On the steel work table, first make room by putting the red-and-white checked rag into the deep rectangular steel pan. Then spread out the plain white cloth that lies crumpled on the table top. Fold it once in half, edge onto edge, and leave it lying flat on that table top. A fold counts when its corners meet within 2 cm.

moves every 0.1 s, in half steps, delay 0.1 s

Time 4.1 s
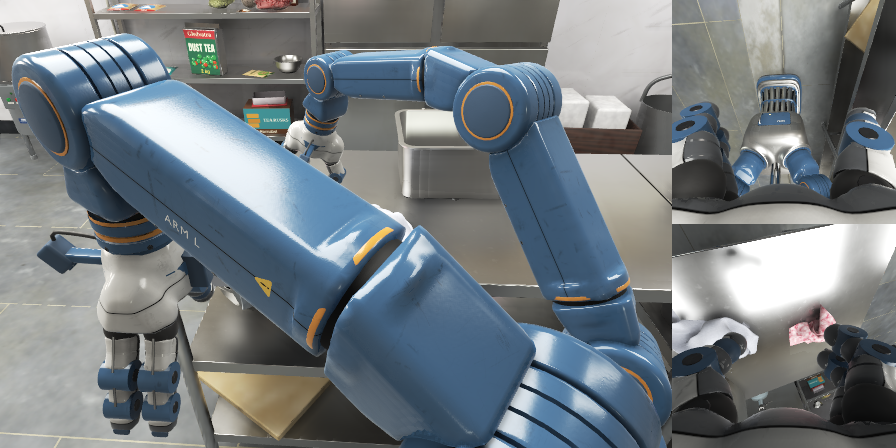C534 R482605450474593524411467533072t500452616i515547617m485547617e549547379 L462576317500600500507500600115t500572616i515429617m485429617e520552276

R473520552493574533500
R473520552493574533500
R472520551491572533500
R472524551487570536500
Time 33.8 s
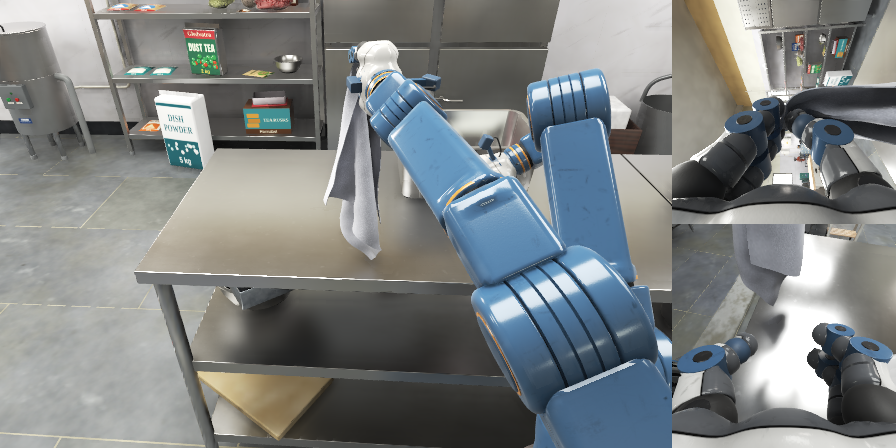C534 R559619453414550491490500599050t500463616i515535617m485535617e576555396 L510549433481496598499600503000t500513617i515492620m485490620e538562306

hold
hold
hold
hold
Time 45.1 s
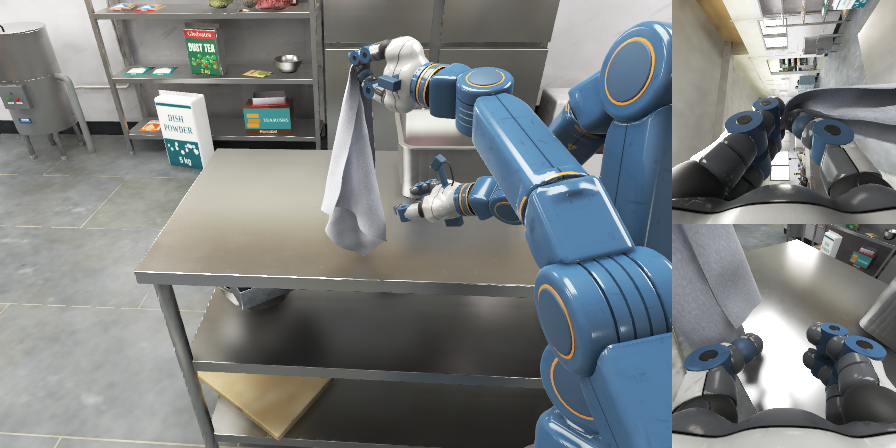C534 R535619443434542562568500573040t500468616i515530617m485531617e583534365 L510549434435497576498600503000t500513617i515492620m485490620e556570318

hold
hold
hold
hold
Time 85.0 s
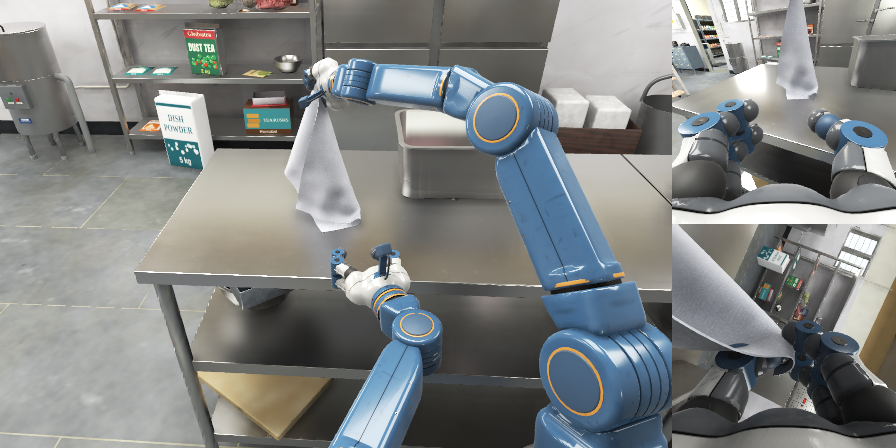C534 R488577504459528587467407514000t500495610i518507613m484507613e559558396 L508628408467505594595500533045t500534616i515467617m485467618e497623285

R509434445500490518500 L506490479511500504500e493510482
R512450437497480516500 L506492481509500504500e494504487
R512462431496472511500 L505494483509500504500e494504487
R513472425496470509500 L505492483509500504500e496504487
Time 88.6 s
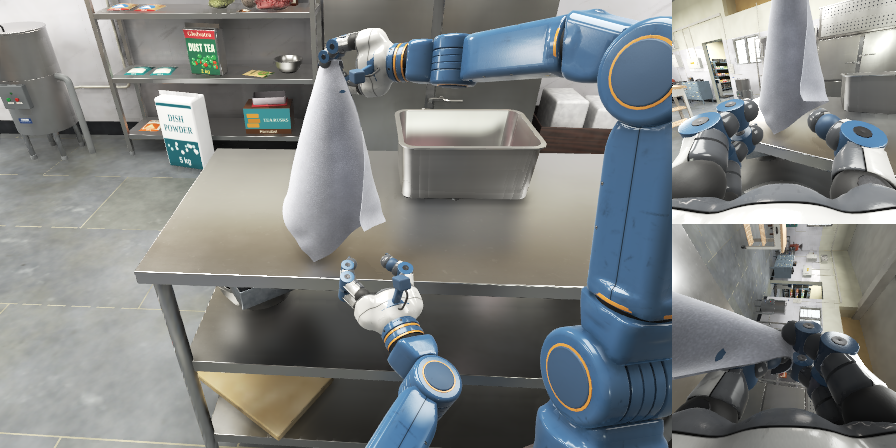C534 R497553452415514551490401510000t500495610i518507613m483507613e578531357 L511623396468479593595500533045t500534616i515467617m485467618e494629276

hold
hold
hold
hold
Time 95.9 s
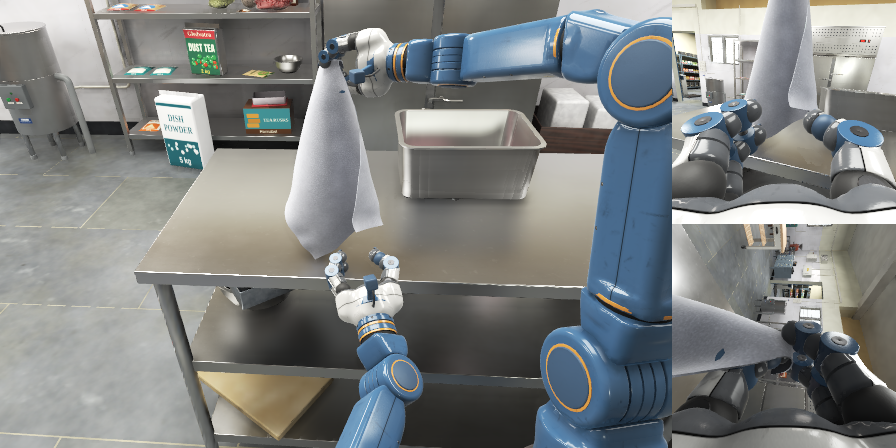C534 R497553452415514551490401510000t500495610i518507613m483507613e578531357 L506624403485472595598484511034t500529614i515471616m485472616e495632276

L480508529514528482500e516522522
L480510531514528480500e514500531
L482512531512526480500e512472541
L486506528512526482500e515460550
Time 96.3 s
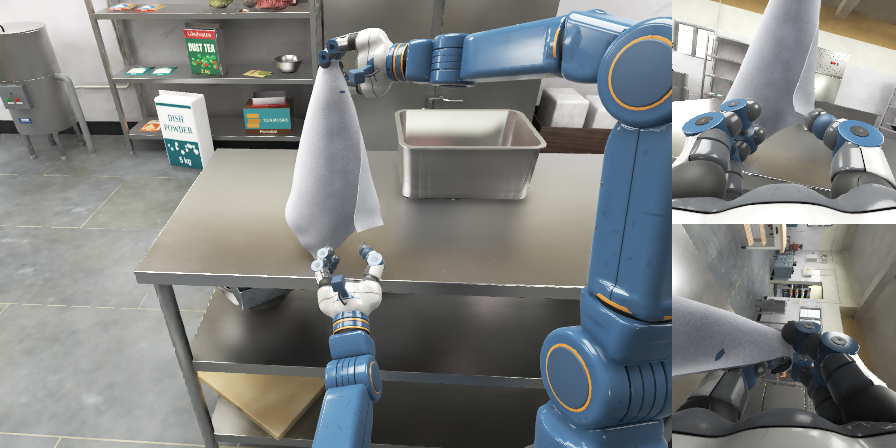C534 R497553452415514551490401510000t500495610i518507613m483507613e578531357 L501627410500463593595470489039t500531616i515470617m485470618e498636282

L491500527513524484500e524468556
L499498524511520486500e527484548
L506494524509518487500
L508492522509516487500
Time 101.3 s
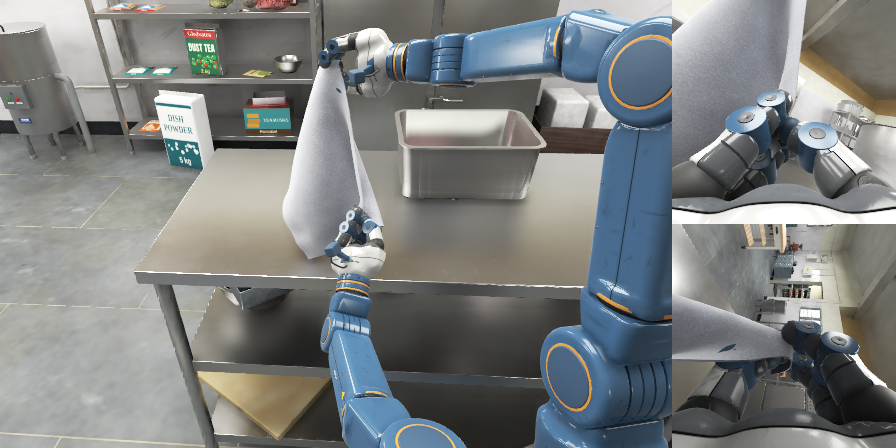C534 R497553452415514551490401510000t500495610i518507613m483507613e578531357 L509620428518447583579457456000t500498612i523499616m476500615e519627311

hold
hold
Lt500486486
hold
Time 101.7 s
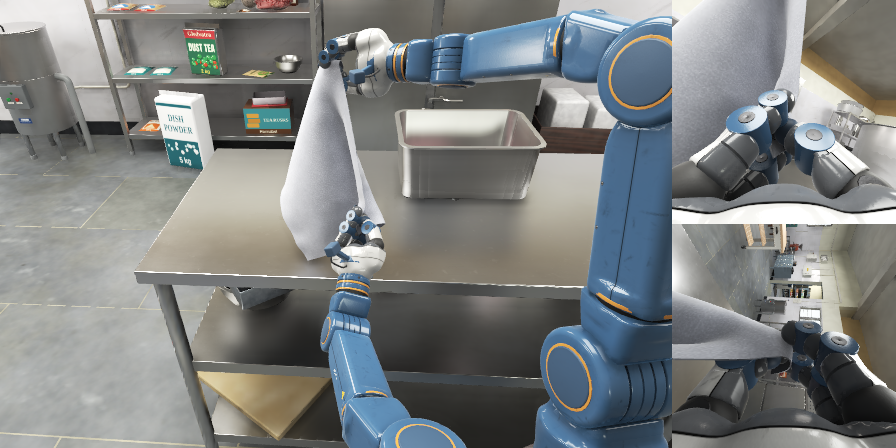C534 R497553452415514551490401510000t500495610i518507613m483507613e578531357 L509620428518447583579457456000t500497611i524501615m475502614e519627311

hold
hold
hold
hold
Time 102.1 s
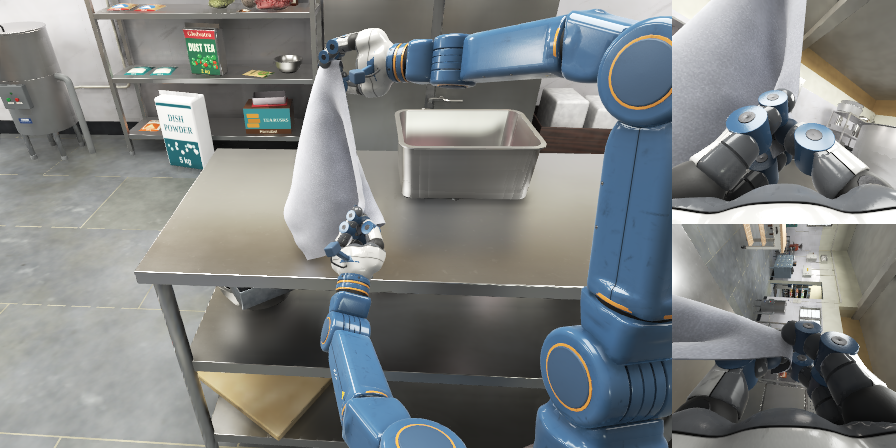C534 R497553452415514551490401510000t500495610i518507613m483507613e578531357 L509620428518447583579457456000t500496611i524501614m475502614e519627311

hold
hold
hold
hold
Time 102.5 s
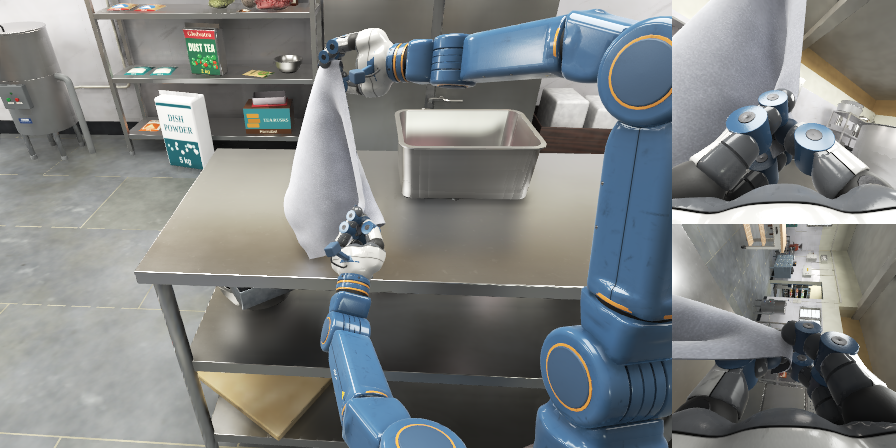C534 R497553452415514551490401510000t500495610i518507613m483507613e578531357 L510620428518447583579457456000t500496611i524501614m475502614e519627311

hold
hold
hold
hold
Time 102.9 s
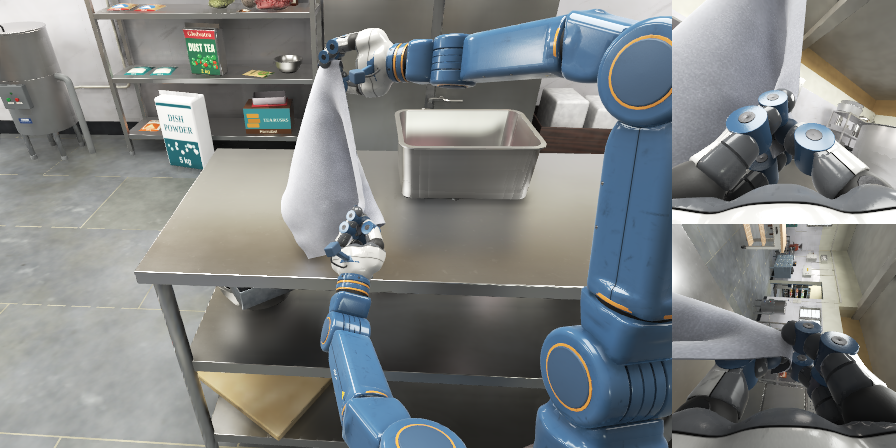C534 R497553452415514551490401510000t500495610i518507613m483507613e578531357 L510620428518447583579457456000t500496611i524501614m475502614e519627311

hold
hold
hold
hold
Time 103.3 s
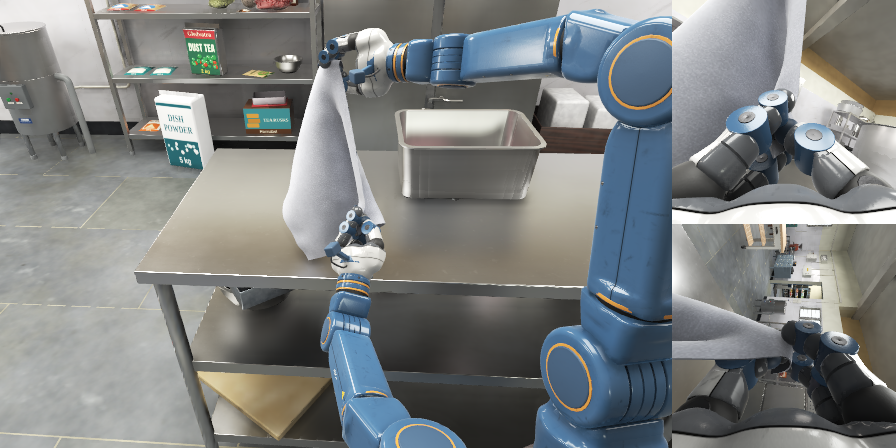C534 R497553452415514551490401510000t500495610i518507613m483507613e578531357 L510620428518447583579457456000t500496611i524501614m475502614e519627311

hold
hold
hold
hold
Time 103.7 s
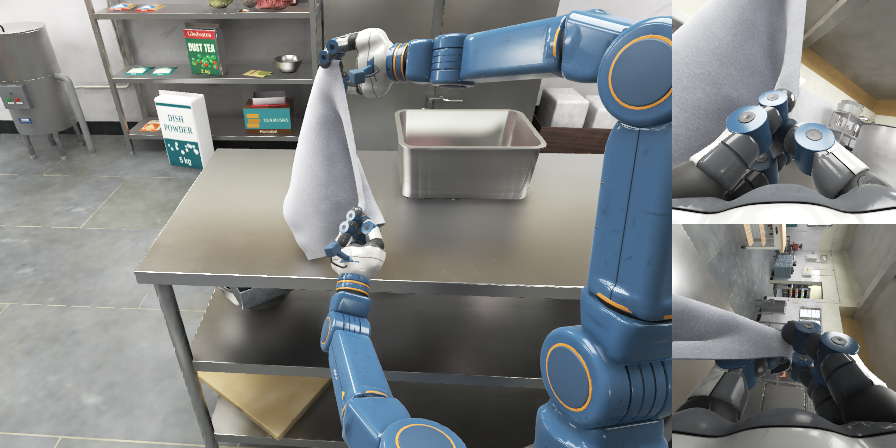C534 R497553452415514551490401510000t500495610i518507613m483507613e578531357 L510620428518447583579457456000t500496611i524501614m475502614e519627311

hold
hold
hold
hold
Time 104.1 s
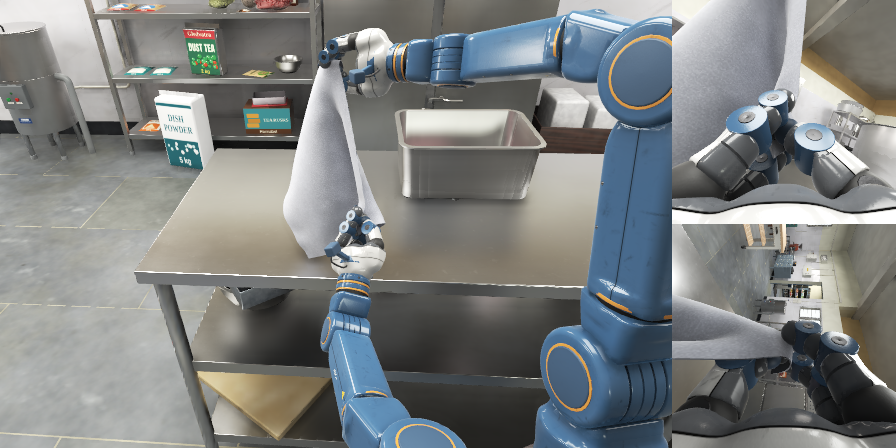C534 R497553452415514551490401510000t500495610i518507613m483507613e578531357 L510620428518447583579457456000t500496611i524501614m475502614e519627311

hold
Lt500487487i493514490m507512491
Lt500494493i493507495m506506496
Lt500509502i493493501m507492502
Lt500522506i491480504m509478506
Lt500525506i492478504m508479504
Lt500522504i492477504m509476504
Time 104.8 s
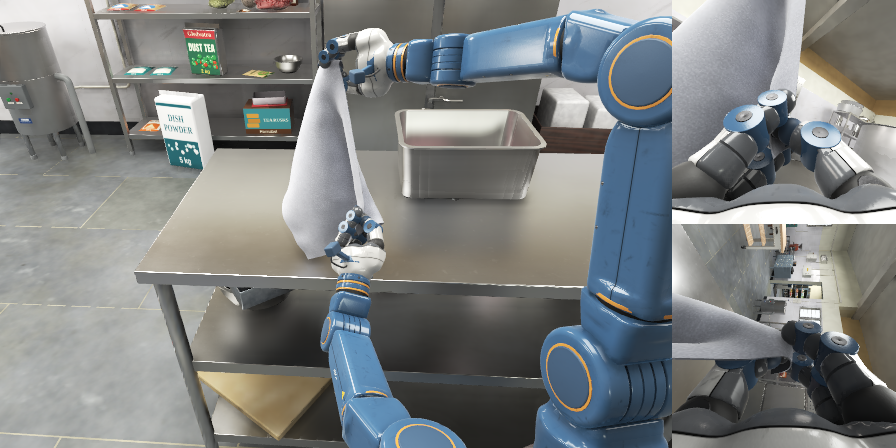C534 R497553452415514551490401510000t500495610i518507613m483507613e578531357 L510620428518447583579457456000t500502612i523499614m477500614e519627311

Lt500514501i495485501m506484501
Lt500506500i498493500m503492501
Lt500501500i499498500
Lm499500500
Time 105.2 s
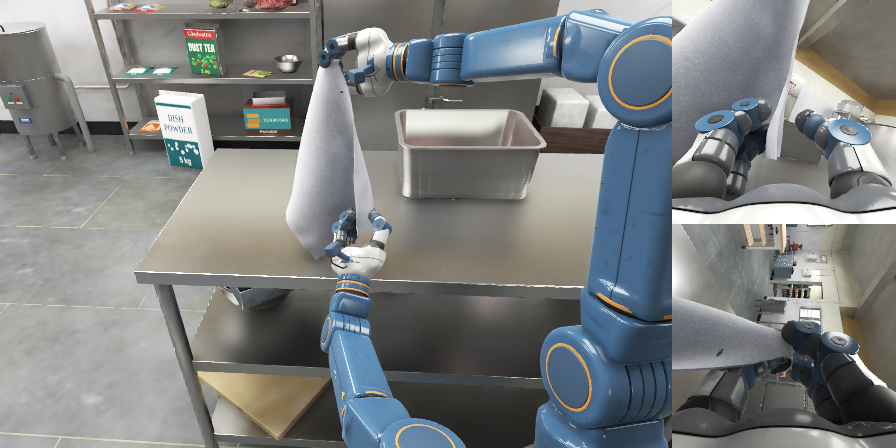C534 R497553452415514551490401510000t500495610i518507613m483507613e578531357 L510620428518447583579457456021t500523615i515479617m485479617e519627311

Li500501500
Lm500501500
hold
hold
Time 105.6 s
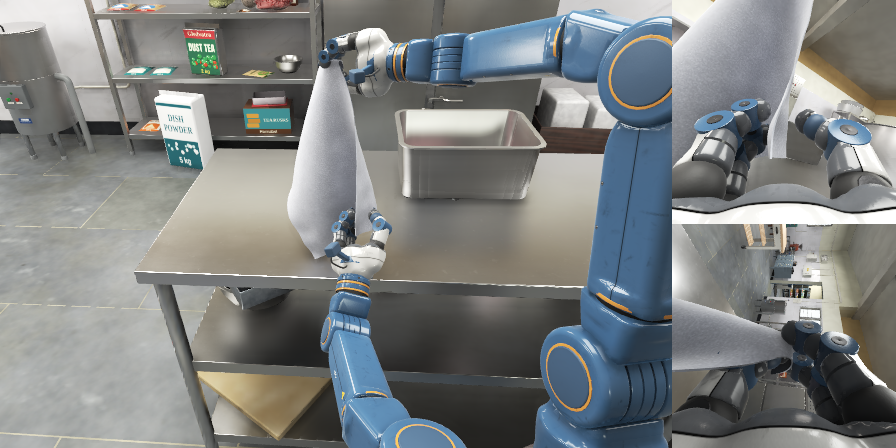C534 R497553452415514551490401510000t500495610i518507613m483507613e578531357 L510620428518447583579457456021t500522616i515479617m485479617e519627311

hold
hold
hold
hold
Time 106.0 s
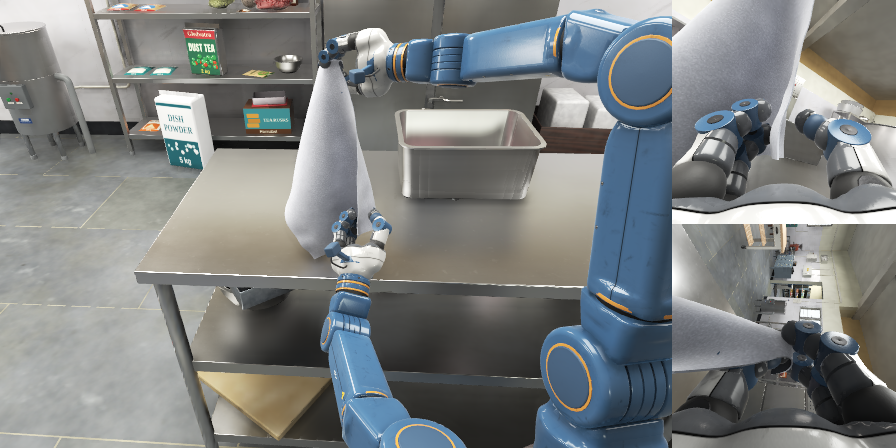C534 R497553452415514551490401510000t500495610i518507613m483507613e578531357 L510620428518447583579457456020t500522616i515479617m485480617e519627311

hold
hold
hold
hold
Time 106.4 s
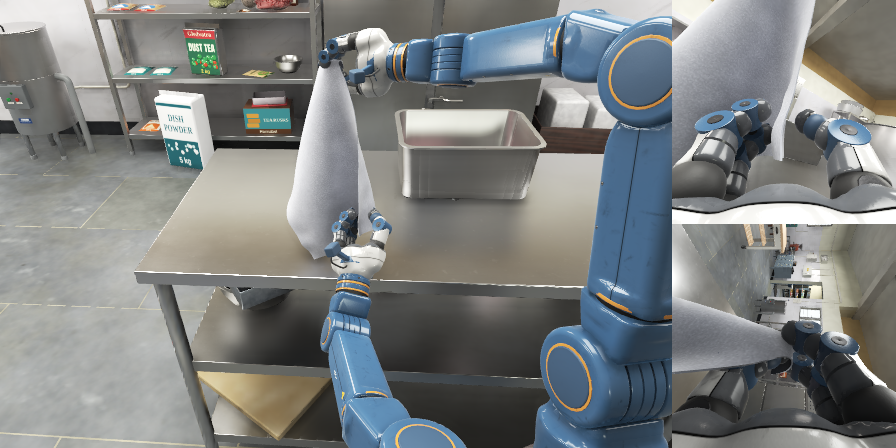C534 R497553452415514551490401510000t500495610i518507613m483507613e578531357 L510620428518447583579457456020t500522616i515479617m485480617e519627311

hold
hold
hold
hold
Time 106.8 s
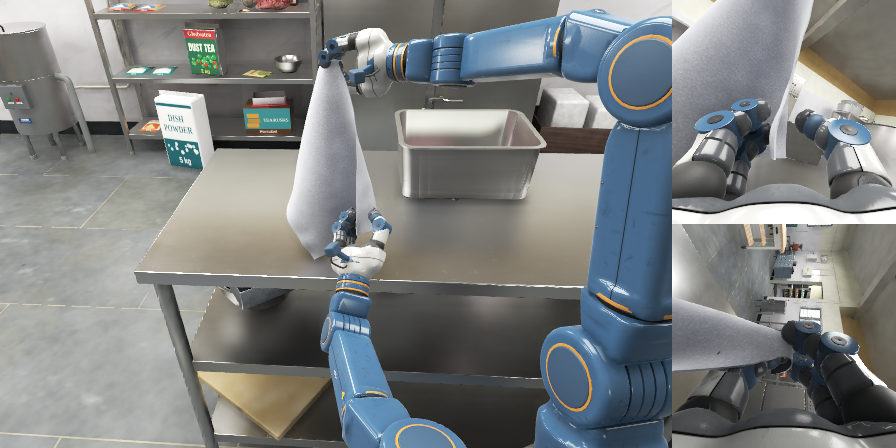C534 R497553452415514551490401510000t500495610i518507613m483507613e578531357 L510620428518447583579457456020t500522616i515479617m485480617e519627311

hold
hold
hold
hold
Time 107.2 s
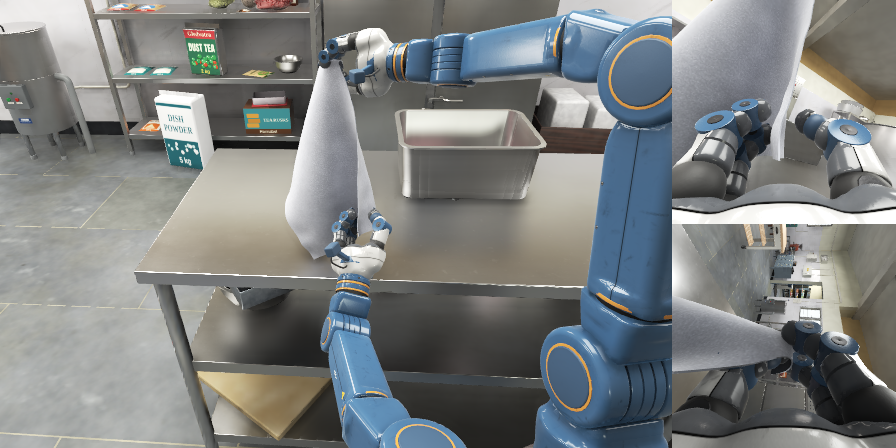C534 R497553452415514551490401510000t500495610i518507613m483507613e578531357 L510620428518447583579457456020t500522616i515479617m485480617e519627311

hold
hold
hold
hold
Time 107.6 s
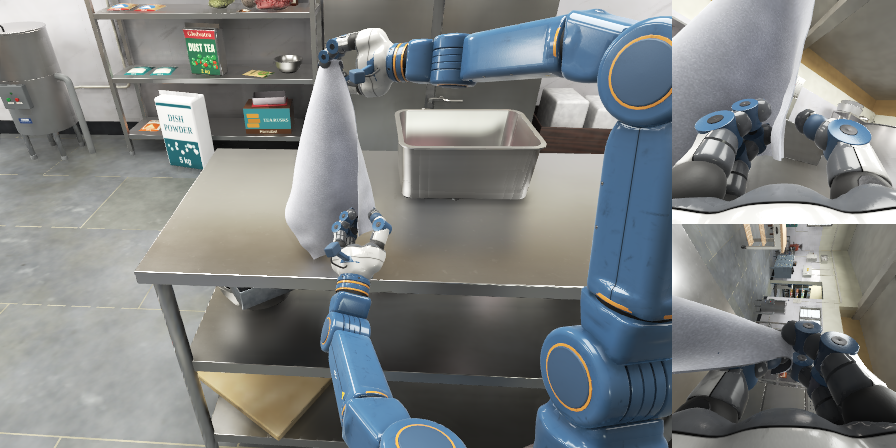C534 R497553452415514551490401510000t500495610i518507613m483507613e578531357 L510620428518447583579457456020t500522616i515479617m485480617e519627311

hold
hold
hold
L500502498t500496500i500504500m500504500
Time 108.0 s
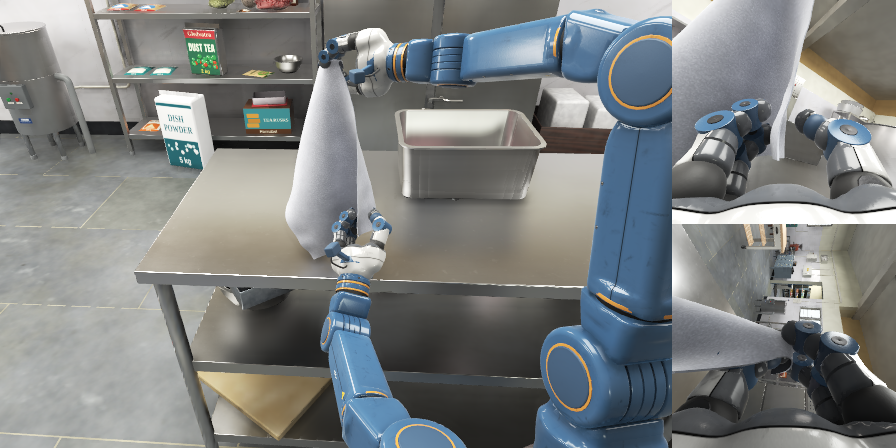C534 R497553452415514551490401510000t500495610i518507613m483507613e578531357 L510620428518447583579457456020t500522616i515479617m485480617e519627311

L499502496
L497502495t500496500i500504500m500504500
L497502495t500496500i500505500m500505500
Lt500496500i500505500m500505500
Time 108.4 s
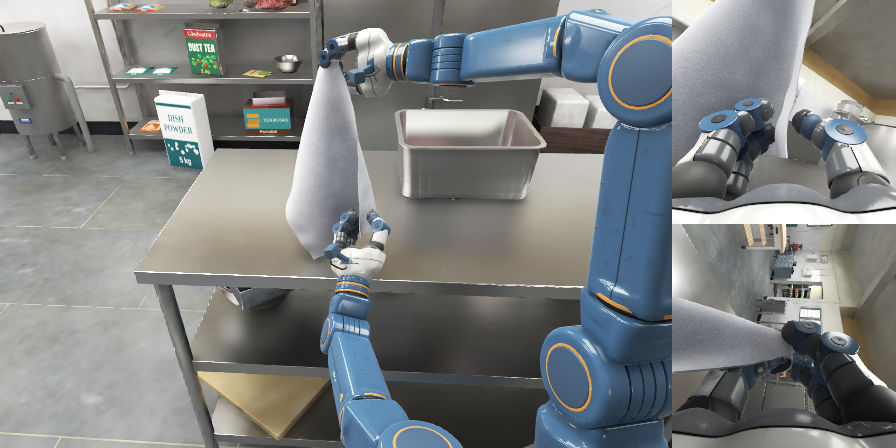C534 R497553452415514551490401510000t500495610i518507613m483507613e578531357 L509620428518447583578457456014t500519616i515482617m485483617e519627311

Lt500496500i500506502m500506502
Lt500495500i500506502m500506502
Lt500495500i500507501m500507501
Lt500495500i500507499m500507499
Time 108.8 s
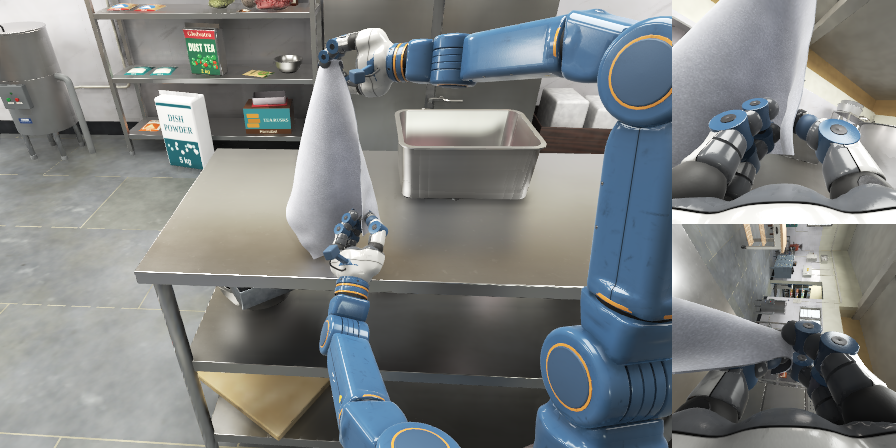C534 R497553452415514551490401510000t500495610i518507613m483507613e578531357 L509621427518447583579457456005t500515616i515487620m485487620e518627310

Lt500495500
Lt500495500
Lt500495500m500503499
Lt500494500
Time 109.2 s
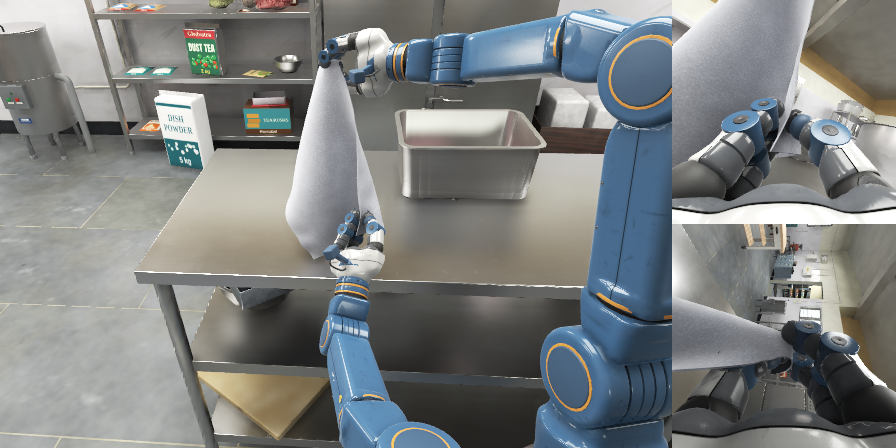C534 R497553452415514551490401510000t500495610i518507613m483507613e578531357 L509621427518447583579457456000t500510617i515491620m485492620e518627311

Lt500497498i500501500m500501500
Lt500494496i500505498m500504498
Lt500491493i500508496m500508496
Lt500490493i500509495m501508496
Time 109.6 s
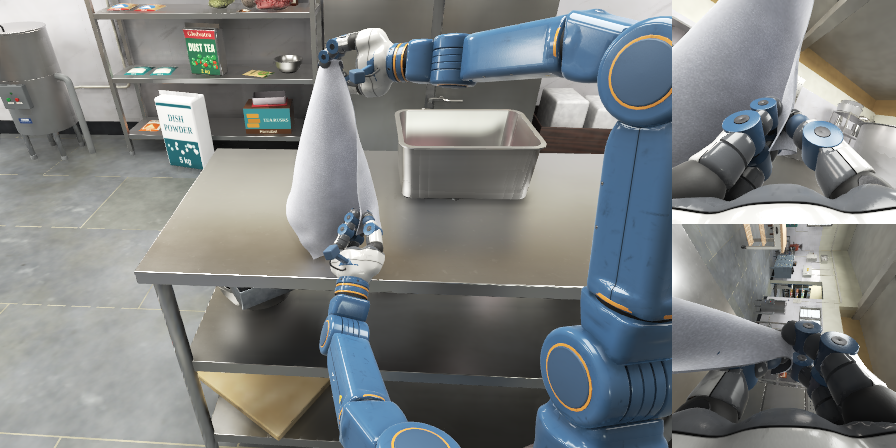C534 R497553452415514551490401510000t500495610i518507613m483507613e578531357 L509621427518447583579457456000t500508617i515490620m484491620e518627311

hold
hold
Li498507497
hold
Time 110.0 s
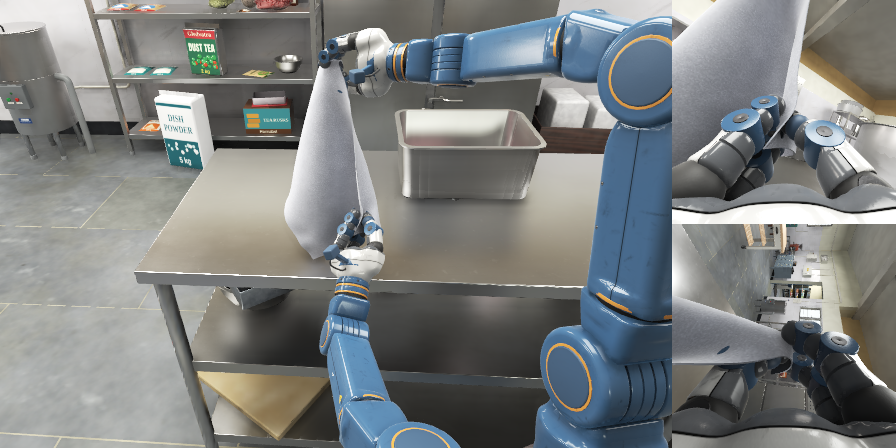C534 R497553452415514551490401510000t500495610i518507613m483507613e578531357 L509621427518447583579457456000t500507616i518493619m482493619e518627311

hold
hold
hold
hold
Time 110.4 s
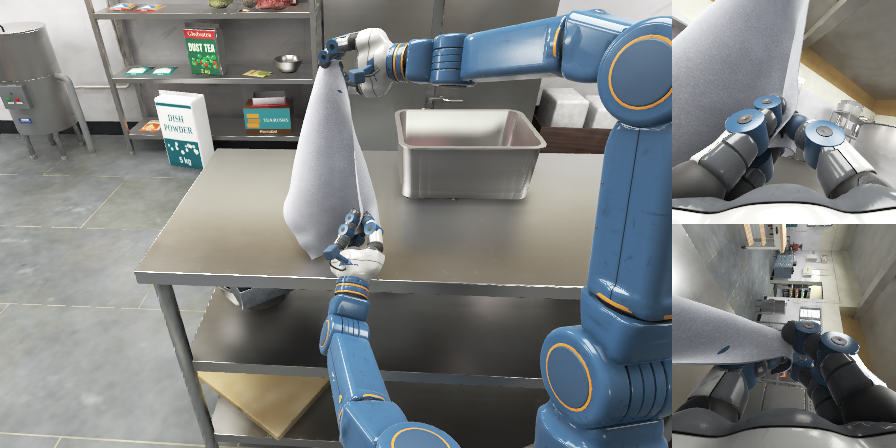C534 R497553452415514551490401510000t500495610i518507613m483507613e578531357 L509621427518447583579457456000t500507616i518493619m482493619e518627311

hold
hold
hold
hold
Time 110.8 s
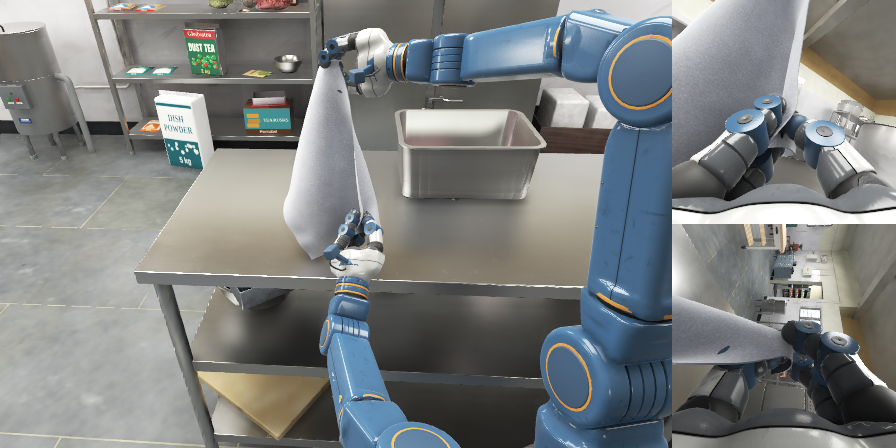C534 R497553452415514551490401510000t500495610i518507613m483507613e578531357 L509621427518447583579457456000t500507616i518493619m482493619e518627311

hold
hold
hold
R499492514498504500500 L500484502497496505500
R496484530496508499500 L497470504493492513500
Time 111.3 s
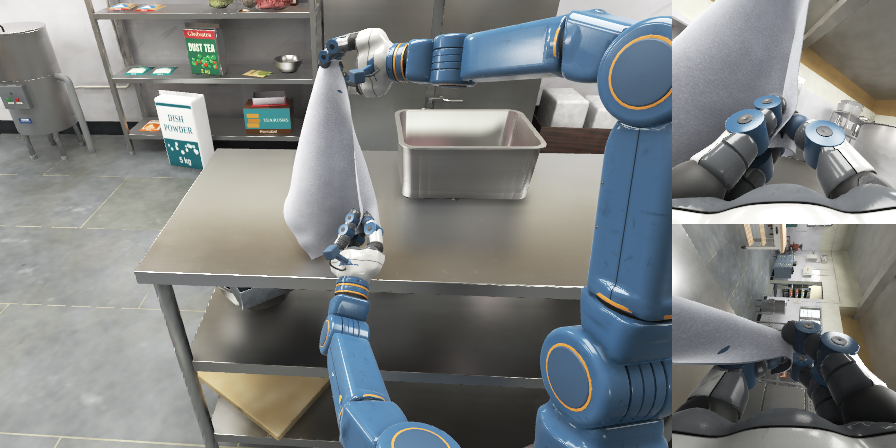C534 R497553453415514552490401511000t500495610i518507613m483507613e578531357 L509620427518448583579457456000t500507616i518493619m482493619e518627311

R494486540494508499500 L497466505491488516500
R495492548494510501500 L499468506490486520500e473472482
R497496556494512501500 L500466508489486522500e478472486
R498500561492512498500 L500464512489486522500e486468487
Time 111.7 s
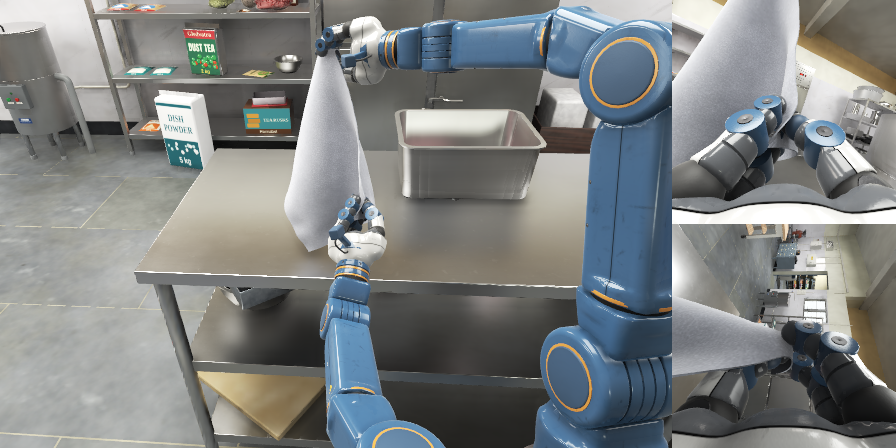C534 R495551463419517557491402516000t500495610i518507613m483507613e577533363 L509613429516456588588466467000t500507616i518493619m482493619e513621307

R502504564492512498500 L503462515489486522500
R505510566492512500500 L505462515487484524500
R507516569492514500500 L509462516487482526500
R511520569492514498500 L511462516487482526500
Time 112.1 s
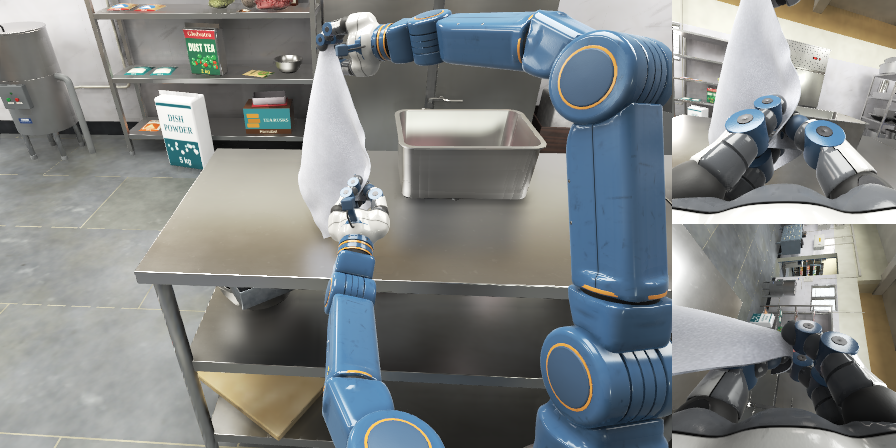C534 R496553477425521563491403523000t500495610i518507613m483507613e574538374 L509605432512467594596481481000t500507616i518493619m482493619e510614305

R514524566492514498500 L515464517487482526500
R518528565490514500500 L519464518487484526500e509474508
R523528560492514500500 L523466519487484526500e515450509
R526530556492514498500 L525466519487484526500
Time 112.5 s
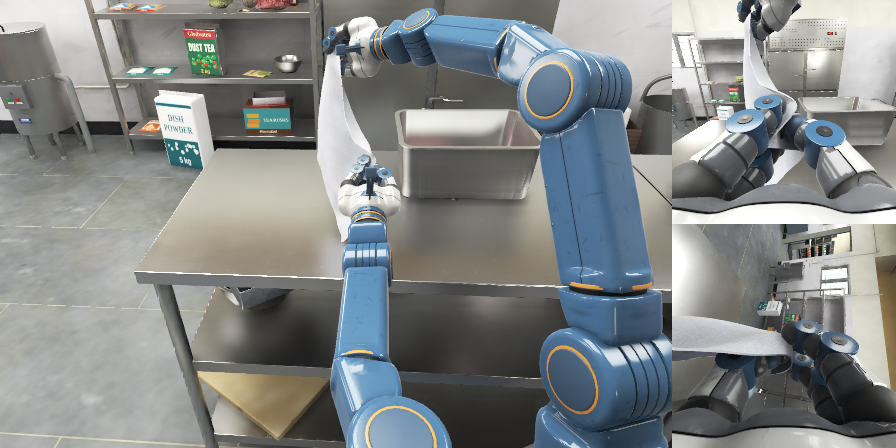C534 R499559492432527568493405531000t500495610i518507613m483506613e570545384 L513596436505478597600499494000t500507616i518493619m482493619e511608306

R528532554492514498500 L529470518487484526500
R531536551492514500500 L527470520487482526500
R535538548492514500500 L527470520487482524500
R539538542492514498500 L529468518487482524500
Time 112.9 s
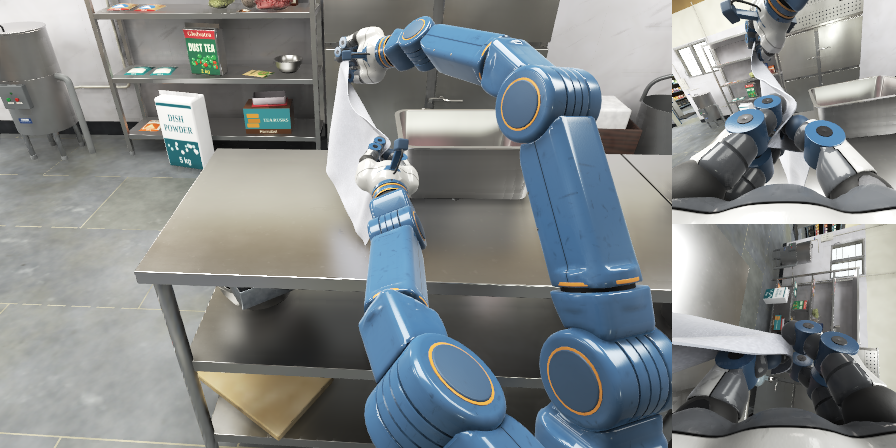C534 R505566504440532573496407537000t500495610i518507613m483506613e566551391 L519590441496488599598519506000t500507616i518493619m482493619e519590309

R536536536492512498500 L529472516487482524500
R535534531492512500500 L527474516489482522500
R534534525494512499500 L526478513490484520500
R531530520494512499500 L526480513490486520500
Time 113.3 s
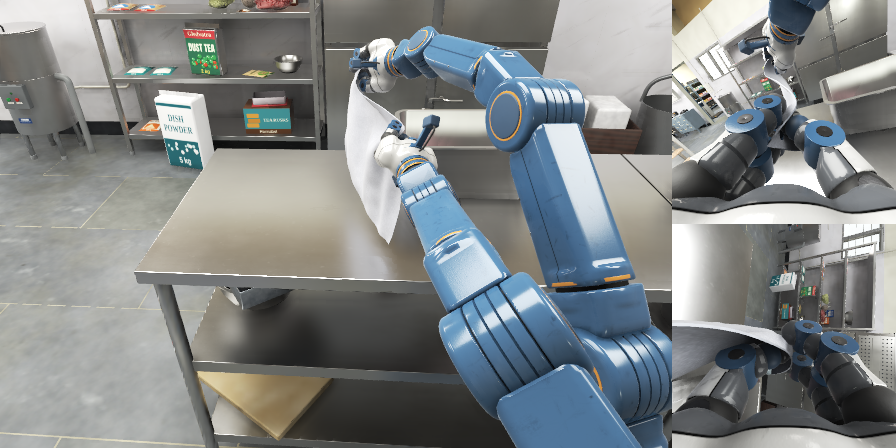C534 R513575512447537576499410543000t500495610i518507613m483506613e564556396 L526584444485495599592537515000t500507616i518493619m482493619e535575314

R526524515494510499500 L522482511490486518500
R520520512494508499500 L519486508491488515500
R513512507496506499500 L511490504494492509500
hold
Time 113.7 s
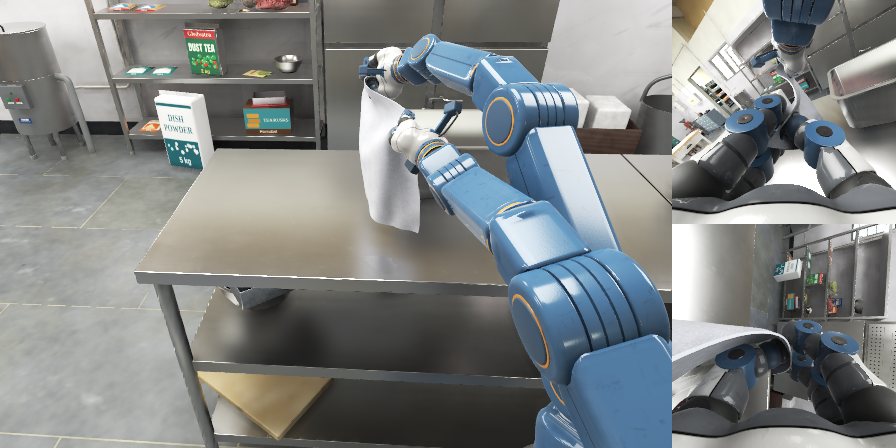C534 R518580515453541578502412547000t500495610i518507613m483506613e564559398 L530581446477500597585550520000t500507616i518493619m482493619e550571317

hold
R502500500
hold
hold
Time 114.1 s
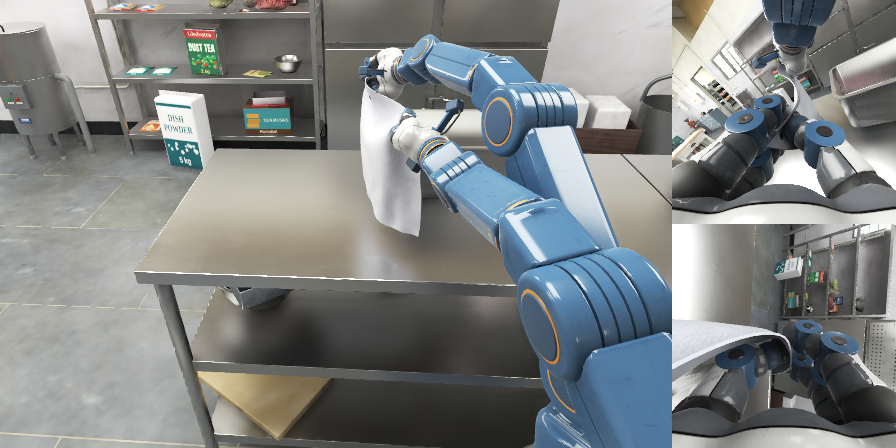C534 R519580515453541578502412547000t500495610i518507613m483506613e564559398 L530580446476500597584550521000t500507616i518493619m482493619e552570318

hold
hold
hold
hold
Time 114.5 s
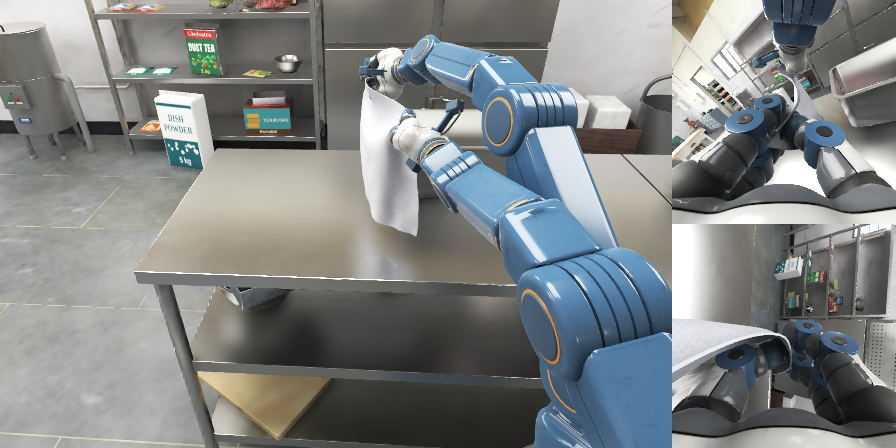C534 R519580515453541578502412547000t500495610i518507613m483506613e564559398 L530581446476500597584550521000t500507616i518493619m482493619e552570318

hold
hold
hold
hold
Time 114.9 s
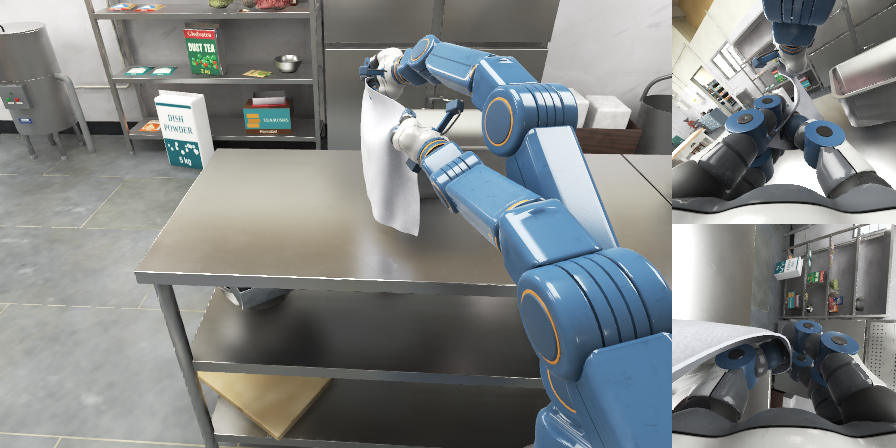C534 R519580515453541578502412547000t500495610i518507613m483506613e564559398 L530581446476500597584550521000t500507616i518493619m482493619e552570318

hold
hold
hold
hold
R480510496 L482512497497498504500
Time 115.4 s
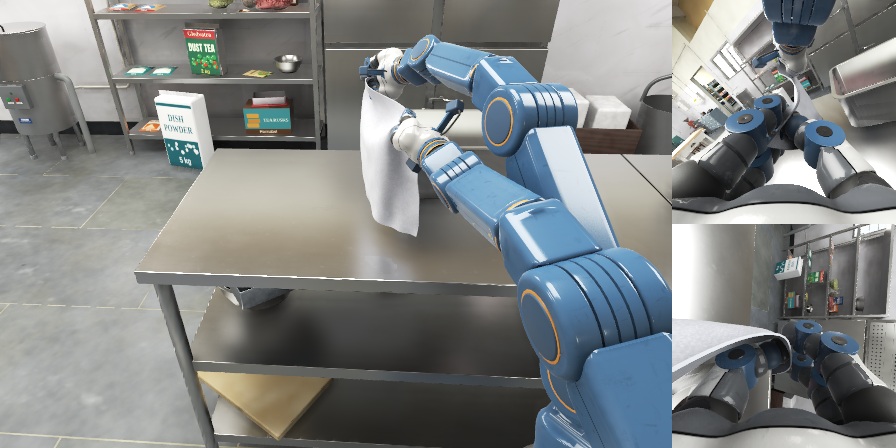C534 R519580515453541578502412547000t500495610i518507613m483506613e564559398 L530581446476500597584550521000t500507616i518493619m482493619e552570318

R458524494 L461526492497498505500
R438540492498498498500 L439538490495496507500
R429548490 L429546488492494509500
R433552489498500498500 L433550489490494510500
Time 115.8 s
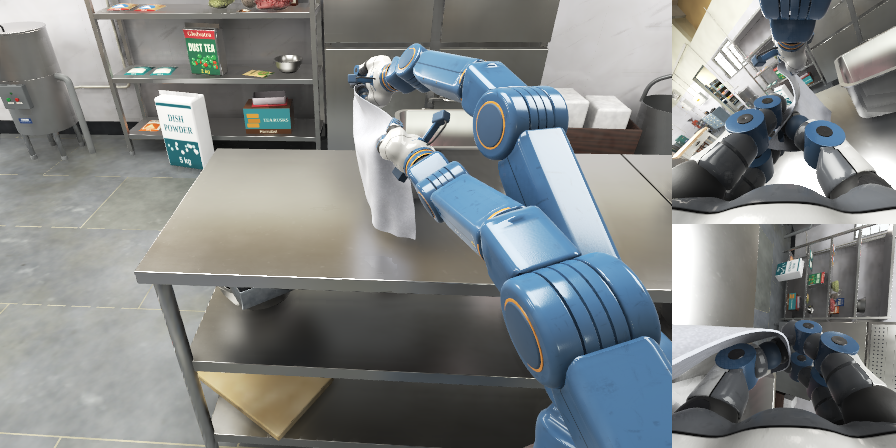C534 R510585514453542578501412548000t500495610i518507613m483506613e560560398 L522586445474502597582554521000t500507616i518493619m482493619e548572317

R437554488499500496500 L437554490486494509500
R439556490 L441554490486494509500
R442554493498500498500 L443556489486496509500
R447554492498498498500 L445556489486496509500
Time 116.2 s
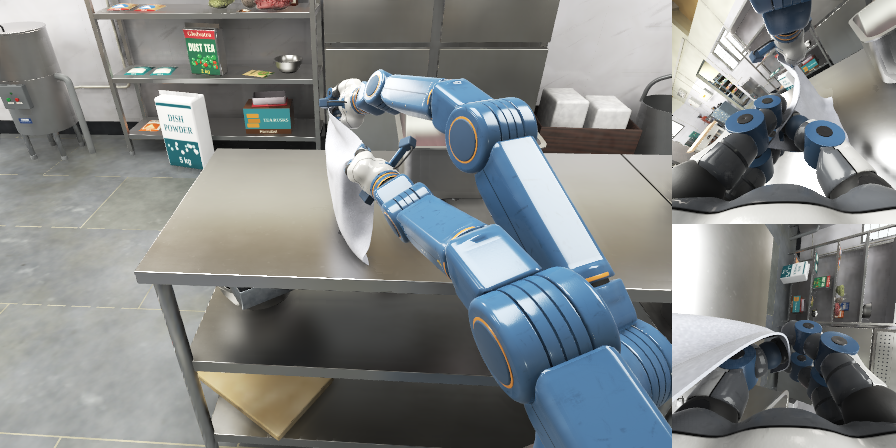C534 R496598512454543577499412548000t500495610i518507613m483506613e551565399 L508598443469509595577561519000t500507616i518493619m482493619e542577318

R447554490498498498500 L447552490486496511500
R451550492498500498500 L453550491486496509500
R453546493 L454548493488496508500
R456544493500500498500 L456544493488496508500
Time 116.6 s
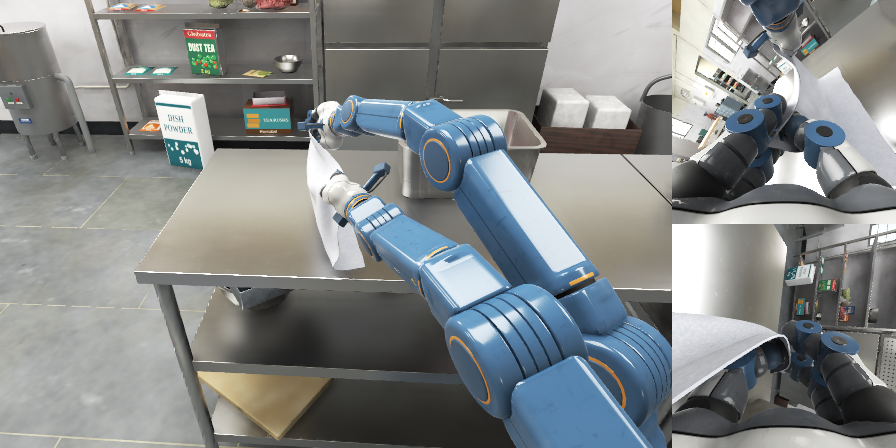C534 R484610510454545576497413550000t500495610i518507613m483506613e542573400 L496610441466517592571569514000t500507616i519494619m482493619e538583319

R460540494501498496500 L459540492488498508500
R464534495 L465536493491498506500
R469528494498500500500 L471530494493498505500
R484516497 L484516497
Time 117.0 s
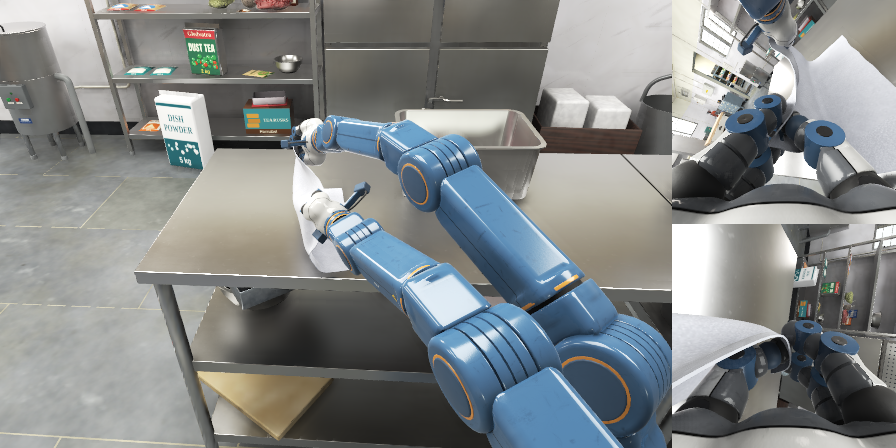C534 R475619509454546576495413549000t500495610i518507613m483506613e535581400 L487619439463523590567574509000t500507616i519494619m482493619e535591320

R496504499 L496504497498500500500
hold
hold
hold
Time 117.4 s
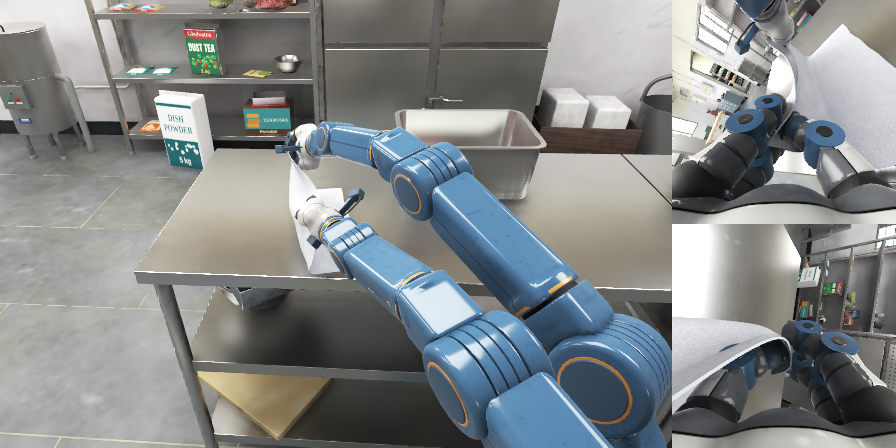C534 R472621508455547576495414550000t500495610i518507613m483506613e533583400 L485621438463524590566574508000t500507616i519494619m482493619e534593320

hold
hold
hold
hold
